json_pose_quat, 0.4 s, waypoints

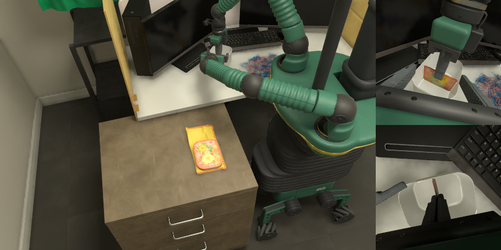R 327 -489 62, 0 0 -100, -63 -77 0, 3. L 349 -457 95, -35 -82 -46, -92 40 0, 104. Base. Camera 671 887 1176, -6 -65 -76, -98 19 -8
{"right": {"position": [0.327, -0.489, 0.062], "rotation": [0.000, -0.942, 0.336, -0.001], "gripper": 0.003}, "left": {"position": [0.349, -0.457, 0.095], "rotation": [0.435, 0.469, -0.713, 0.285], "gripper": 0.104}, "base": [0.000, 0.000, 0.000]}

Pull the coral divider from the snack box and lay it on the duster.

{"right": {"position": [0.326, -0.489, 0.077], "gripper": 0.000}, "left": {"rotation": [0.435, 0.469, -0.713, 0.286]}}
